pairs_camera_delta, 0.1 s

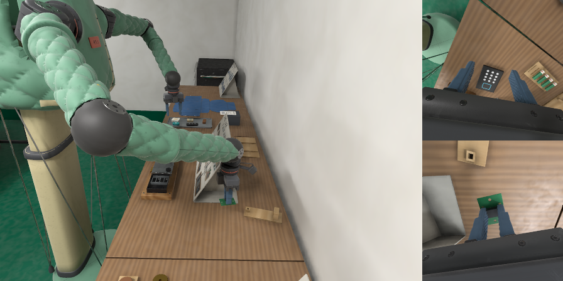R 64 222 1059, -3 91 42, 19 42 -89, 19. L -223 -164 1666, -3 91 42, 94 -12 32, 64. Base. Camera 745, 3 -91 -42

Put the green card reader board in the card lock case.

R: position x=-62 y=-4 z=+0 rotation rx=-0.1 ry=+2.7 rz=+1.3 grip=-19 | L: position x=+0 y=+0 z=+0 rotation rx=+0.0 ry=+0.0 rz=+0.1 | base forward=+0 left=+0 turn_left=+0.0
